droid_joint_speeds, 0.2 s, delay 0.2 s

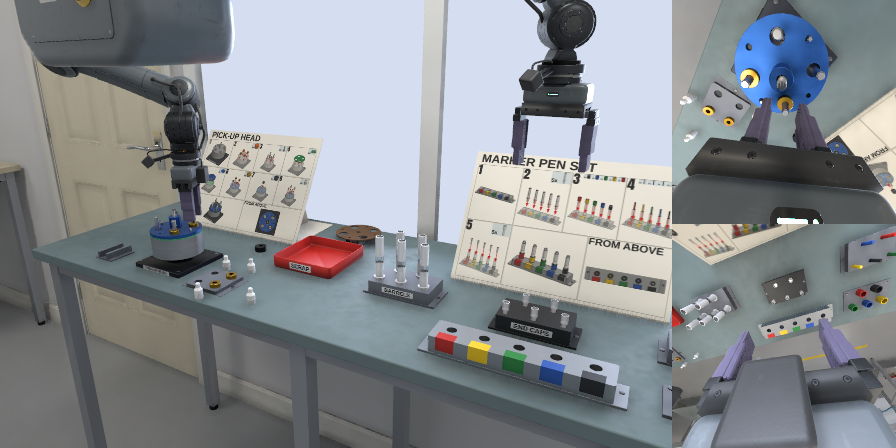R joints -44 121 17 102 -56 15 123, 434 -483 316, 0 0 -100, 0 -100 0, 94. L joints 39 64 -78 119 -67 -35 80, 281 296 125, 0 0 -100, 82 57 0, 35. Torso joints 655. Base. Camera -445 -729 496, 74 59 -32, 62 -79 -2

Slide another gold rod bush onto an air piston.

[-0.02, 0.00, 0.00, 0.00, 0.01, -0.01, 0.00, 0.00, 0.43, -0.53, -0.63, -0.01, -0.12, -0.17, 0.51, 0.62, 0.005, 0.000, 0.000, 0.00]
